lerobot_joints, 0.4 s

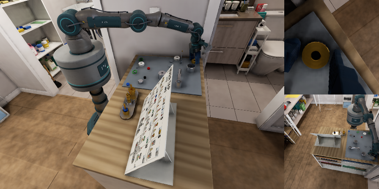R joints -16 88 21 1 58 158, 833 228 26, 21 8 -97, 60 -80 7, 54. Torso joints 305. Base. Camera 694 -761 615, -23 68 -70, 97 24 -8
{"j1.pos": -15.5, "j2.pos": 88.1, "j3.pos": 20.8, "j4.pos": 1.2, "j5.pos": 58.0, "j6.pos": 157.8, "grip.pos": 60, "t1.pos": 304.9, "forward.pos": 0.0, "left.pos": 0.0, "turn_left.pos": 0.0}

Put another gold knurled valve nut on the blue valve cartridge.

{"j1.pos": -15.6, "j2.pos": 90.3, "j3.pos": 16.2, "j4.pos": 1.2, "j5.pos": 60.1, "j6.pos": 157.8, "grip.pos": 60, "t1.pos": 305.0, "forward.pos": 0.0, "left.pos": 0.0, "turn_left.pos": 0.0}
